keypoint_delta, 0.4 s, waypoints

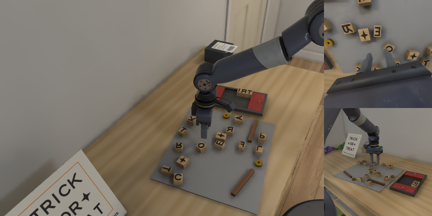R 100 687 702, 0 100 0, -24 1 -97, 37. Camera 1553, -5 63 77, 100 7 0

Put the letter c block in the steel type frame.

R421501377495500503502499492
